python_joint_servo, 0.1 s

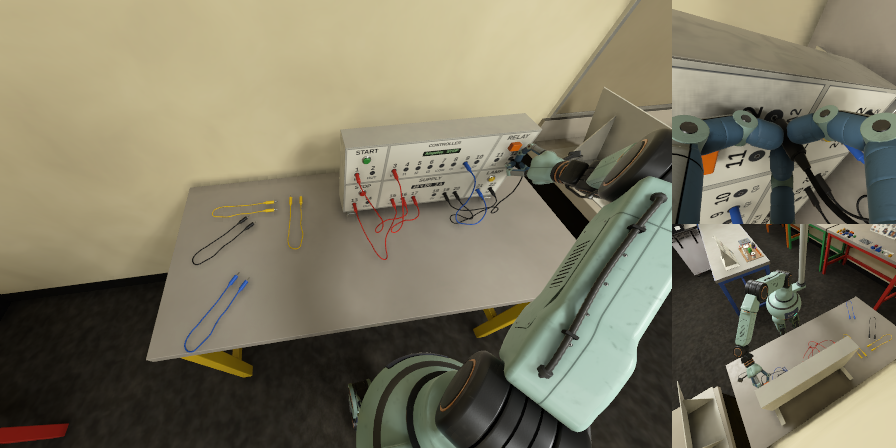R joints 52 56 73 88 48 71, 593 -475 206, 86 7 -50, -51 15 -85, 8, tips 0 -9 130, 12 5 132, -12 5 132. Torso joints 320. Base. Head -9 54. Camera 39 199 762, 58 -9 -81, -15 -99 0
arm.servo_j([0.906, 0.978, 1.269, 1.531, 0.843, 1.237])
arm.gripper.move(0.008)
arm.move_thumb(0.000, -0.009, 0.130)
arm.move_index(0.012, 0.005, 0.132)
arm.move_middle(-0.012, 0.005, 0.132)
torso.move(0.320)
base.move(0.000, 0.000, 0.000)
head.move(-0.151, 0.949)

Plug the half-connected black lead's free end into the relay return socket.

arm.servo_j([0.898, 0.989, 1.245, 1.525, 0.838, 1.254])
arm.gripper.move(0.000)
arm.move_thumb(0.000, -0.005, 0.127)
arm.move_index(0.002, 0.000, 0.125)
arm.move_middle(-0.003, 0.000, 0.125)
head.move(-0.148, 0.948)
